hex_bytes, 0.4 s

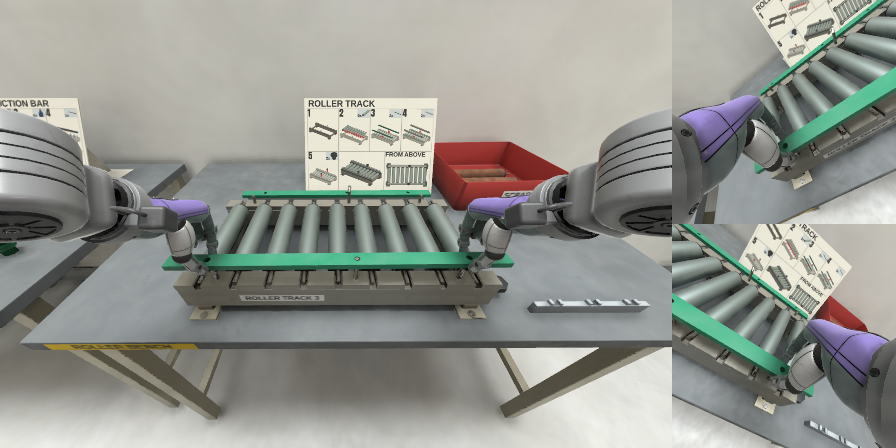R 215 266 245, 0 100 0, 0 0 100, 10, tips 16 30 124, 16 66 125, 7 45 62, -11 43 55. L -205 266 241, 0 100 0, 0 0 -100, 10, tips 15 -30 124, 15 -66 125, 7 -45 63, -10 -43 56. Base. Head 0 39. Camera 1200, 0 63 78, 100 0 0

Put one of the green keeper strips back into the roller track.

7FF7F785D800800800FFF800800800800800800800800800800800800800800856800800800FFF800800800800800800800800800800800800800800800800800
